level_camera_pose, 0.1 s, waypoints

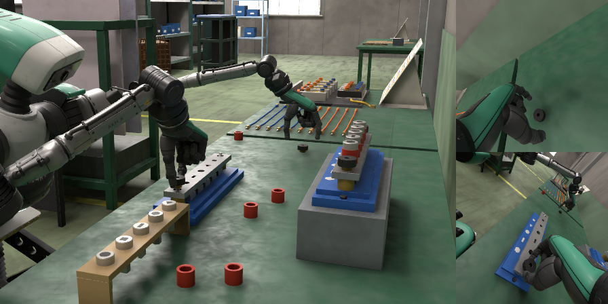R -98 328 1026, -1 100 0, 30 1 95, 14, tips 15 26 124, 15 65 125, 6 45 63, -10 43 56, -22 42 51. L 215 359 1529, 0 100 -1, -100 0 -4, 48, tips 15 -4 125, 15 -91 125, 6 -43 75, -10 -40 66, -21 -39 59. Base. Camera 410, 0 26 97, 100 0 0
R475582507499600500530501595014t500500500i500500500m500500500r500500500l500500500 L554590632500600499400500496048t500500500i500500500m500500500r500500500l500500500 B500500500

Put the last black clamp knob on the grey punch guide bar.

R476582507499600500530501595000t501517495i502486496m500499501l501499501 L554590632500600499400500496032t500491500i500509500r500500499l500500499
